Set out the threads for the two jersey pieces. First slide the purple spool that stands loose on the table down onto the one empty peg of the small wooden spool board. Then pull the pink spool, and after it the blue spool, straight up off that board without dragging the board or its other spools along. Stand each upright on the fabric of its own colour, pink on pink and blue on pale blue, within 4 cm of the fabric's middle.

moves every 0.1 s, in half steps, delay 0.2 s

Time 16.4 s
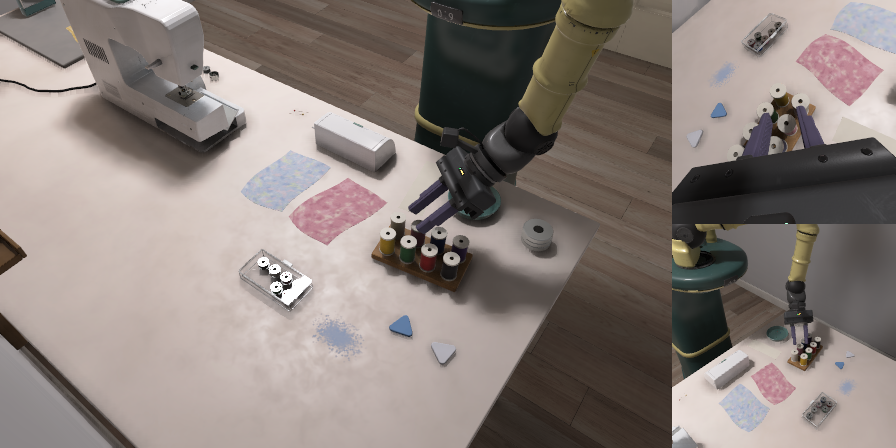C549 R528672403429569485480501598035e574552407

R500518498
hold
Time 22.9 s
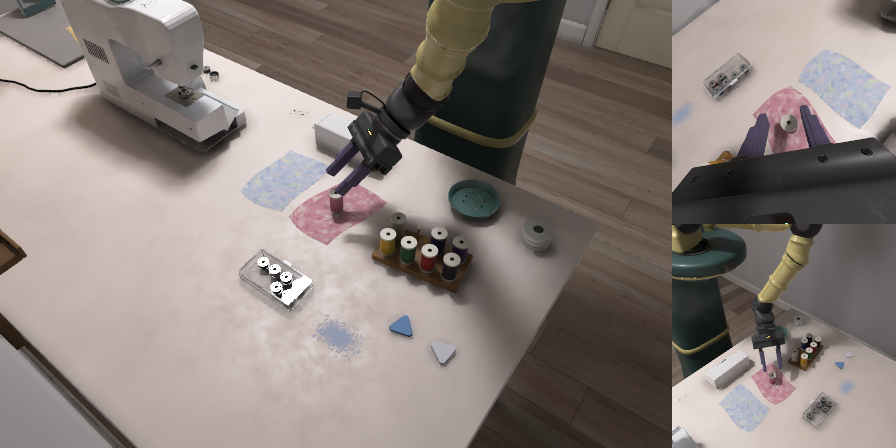C549 R495668426430568478470501596038e542555405

R588492439500508502500e602472496
R592496437500508502500
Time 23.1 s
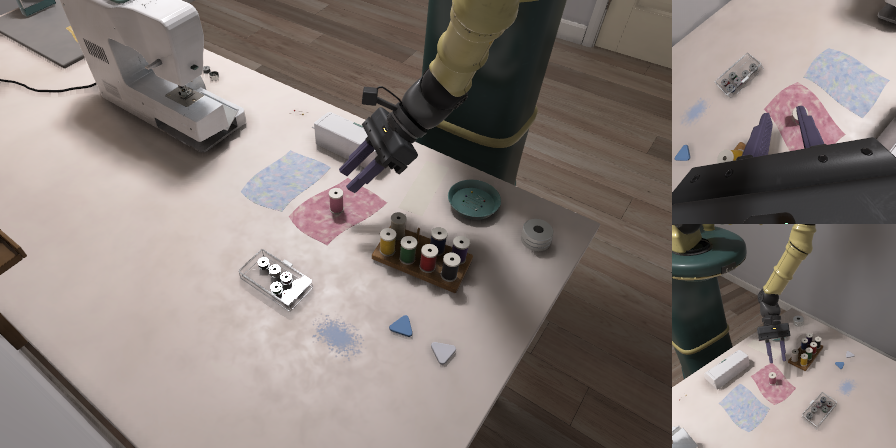C549 R503666420429568480473501596035e552551404

R592500437500508502500
R590500437500508502500
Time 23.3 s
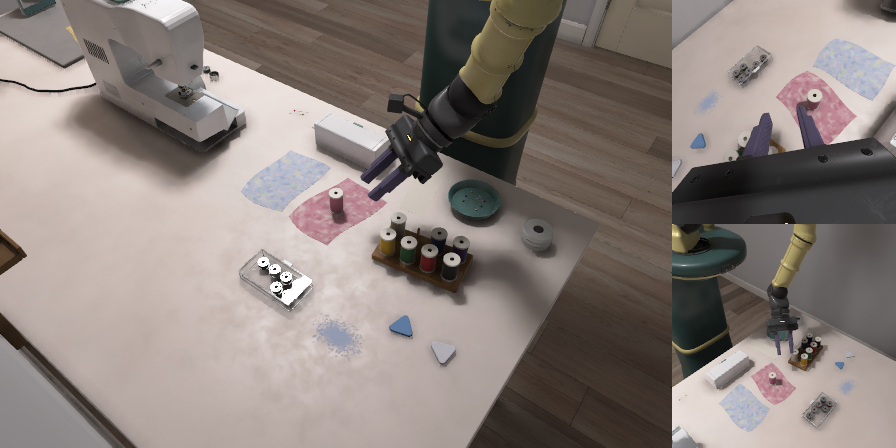C549 R513665413428567482476501597035e562548404

R588500437500508502500
R575506446500506500500
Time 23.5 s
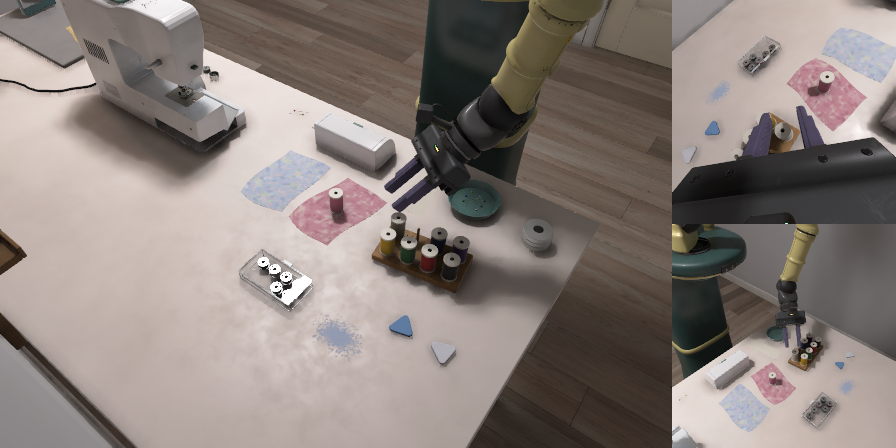C549 R523665407427567484479500598035e571547405

R556518461498504500500
R533526478
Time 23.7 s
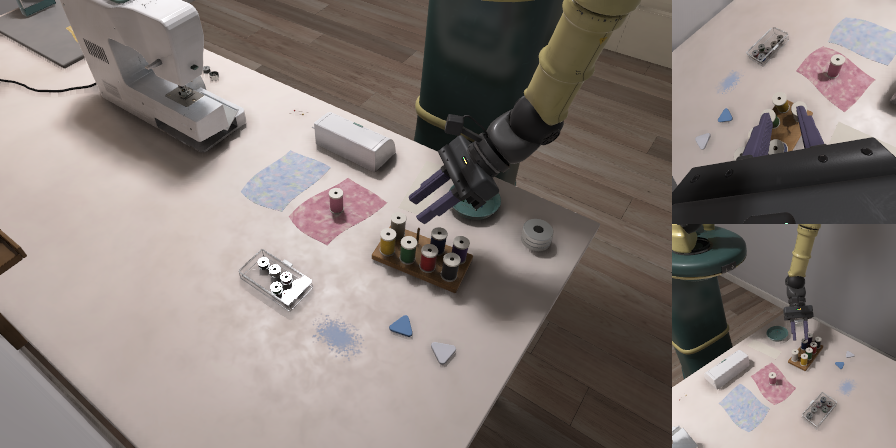C549 R531666400427567486481500598035e577547406

R517526491500500500500
R504518496
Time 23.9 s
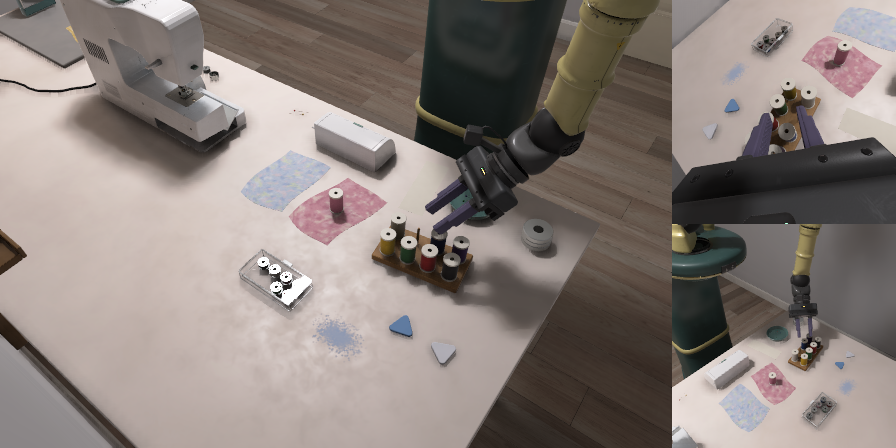C549 R535669398426566486482501598035e579550406

R500510500
hold
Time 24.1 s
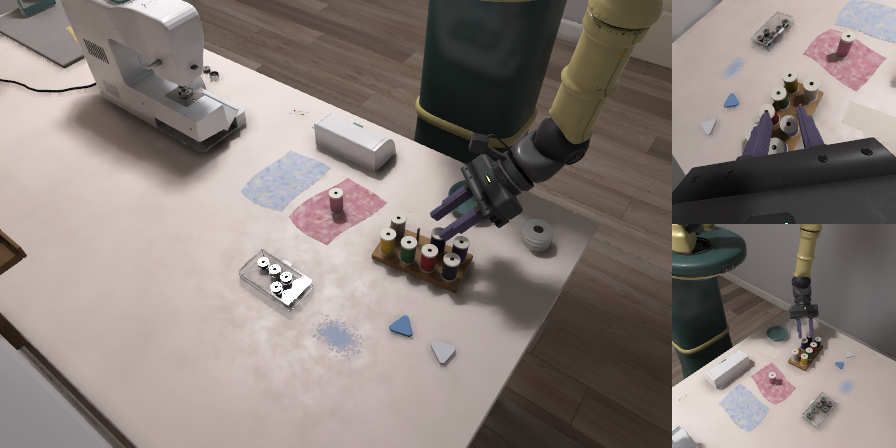C549 R536671397426566486482501598035e579552406

hold
R498498500
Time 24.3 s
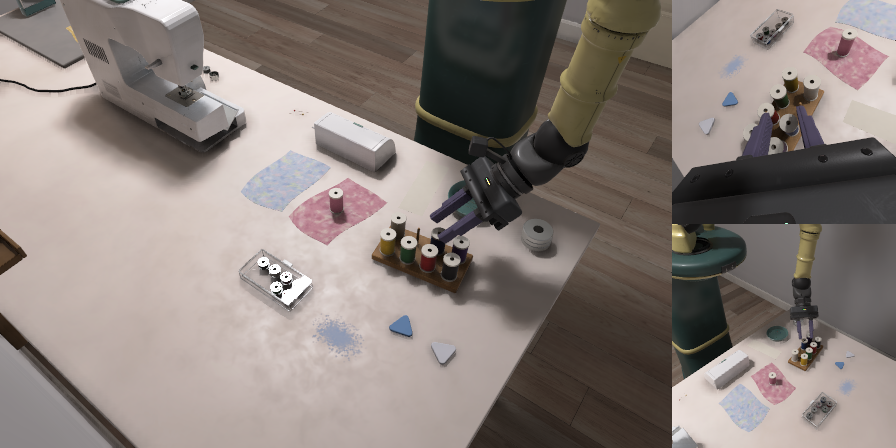C549 R536671397427566486482501598035e580553406

hold
hold
R500498500
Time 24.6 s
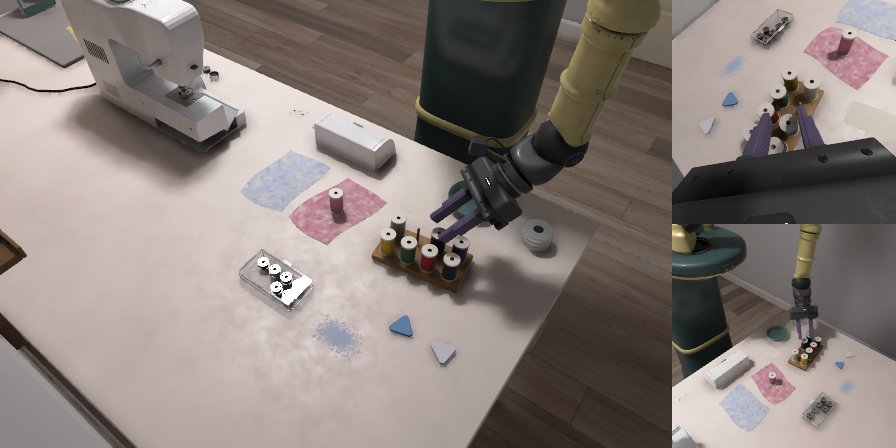C549 R536671397427566486482501598035e579552406

hold
hold
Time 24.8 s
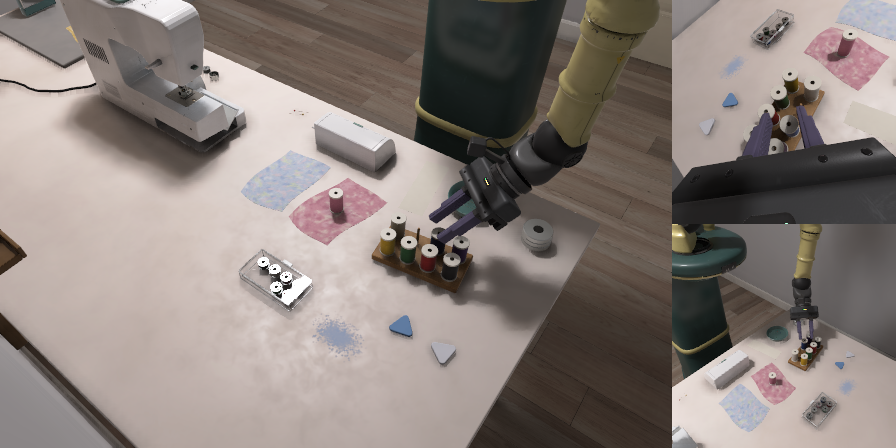C549 R536671397427567486482501598035e580552406

hold
R496508504
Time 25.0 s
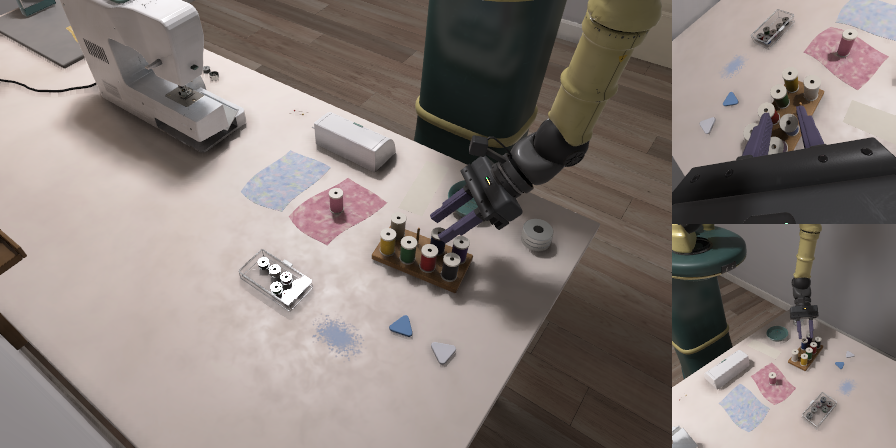C549 R536671397427566486482501598035e580552406

R494514508
R496518506
